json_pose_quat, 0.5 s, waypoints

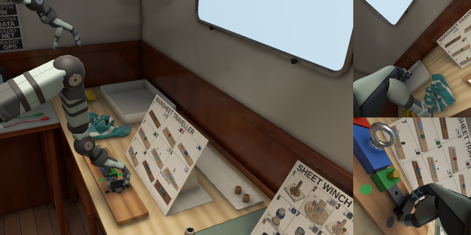R 490 -219 874, -3 -20 -98, 99 -16 0, 42, tips 14 11 105, 18 66 106, 4 66 106, -11 57 103. L 521 192 1279, 0 0 -100, -100 0 0, 81, tips 13 10 103, 18 -89 104, 3 -89 105, -11 -90 102. Base. Camera 6 -1143 1660, 56 69 -45, 78 -62 3
{"right": {"position": [0.490, -0.219, 0.874], "rotation": [0.067, 0.756, 0.646, -0.079], "gripper": 0.042, "thumb": [0.014, 0.011, 0.105], "index": [0.018, 0.066, 0.106], "middle": [0.004, 0.066, 0.106], "ring": [-0.011, 0.057, 0.103]}, "left": {"position": [0.521, 0.192, 1.279], "rotation": [0.001, 0.707, -0.707, -0.001], "gripper": 0.081, "thumb": [0.013, 0.010, 0.103], "index": [0.018, -0.089, 0.104], "middle": [0.003, -0.089, 0.105], "ring": [-0.011, -0.090, 0.102]}, "base": [0.000, 0.000, 0.000]}

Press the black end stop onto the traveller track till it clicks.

{"right": {"position": [0.451, -0.213, 0.963], "rotation": [0.006, 0.761, 0.649, -0.008], "gripper": 0.061, "thumb": [0.013, 0.001, 0.104], "index": [0.017, 0.077, 0.106], "middle": [0.004, 0.078, 0.106], "ring": [-0.011, 0.076, 0.103]}, "left": {"position": [0.520, 0.192, 1.279], "rotation": [0.000, 0.707, -0.707, -0.001]}}
